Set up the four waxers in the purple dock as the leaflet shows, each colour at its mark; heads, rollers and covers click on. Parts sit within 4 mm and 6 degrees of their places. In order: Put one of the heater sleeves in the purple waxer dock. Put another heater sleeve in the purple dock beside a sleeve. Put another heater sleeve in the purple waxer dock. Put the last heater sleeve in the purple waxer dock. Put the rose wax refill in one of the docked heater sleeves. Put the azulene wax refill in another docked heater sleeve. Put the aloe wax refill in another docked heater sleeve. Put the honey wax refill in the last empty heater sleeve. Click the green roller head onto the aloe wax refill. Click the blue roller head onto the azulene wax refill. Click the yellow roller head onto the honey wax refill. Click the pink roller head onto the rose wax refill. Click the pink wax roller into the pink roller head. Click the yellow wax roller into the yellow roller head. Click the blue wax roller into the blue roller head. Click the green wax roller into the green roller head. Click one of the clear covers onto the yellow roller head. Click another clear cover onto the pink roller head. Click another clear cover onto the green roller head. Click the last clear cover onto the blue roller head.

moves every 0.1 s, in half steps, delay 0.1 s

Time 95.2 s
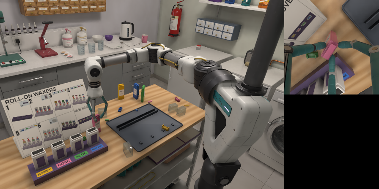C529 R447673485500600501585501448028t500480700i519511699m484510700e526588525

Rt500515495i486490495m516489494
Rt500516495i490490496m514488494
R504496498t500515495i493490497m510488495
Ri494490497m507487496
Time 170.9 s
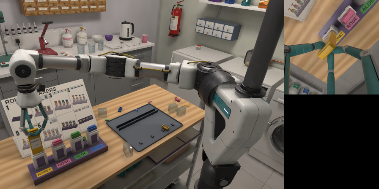C529 R402643412494600500576505435012t500477699i501505698m491503697e480585461

R504508498
R504510498
R501510499
R501512499
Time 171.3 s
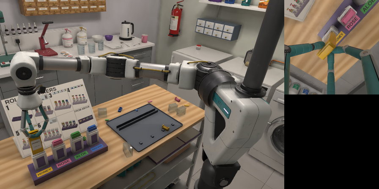C529 R402646412494600500576505435012t500477699i501505698m491503697e480586461

R503510497
R504510498
R504510498
R504510498
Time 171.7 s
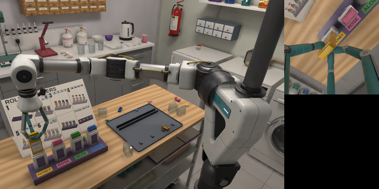C529 R402648412494600500576505435012t500477699i501505698m491503697e480587461

R504510498t500523492i494481494m507489496
R503510497
R503510497
R503510497
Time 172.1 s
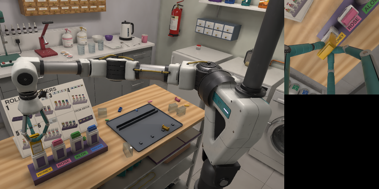C529 R402651412494600500576505435012t500477699i501505698m492503697e480588462

R504510498
R504510498
R504510498
R504510498
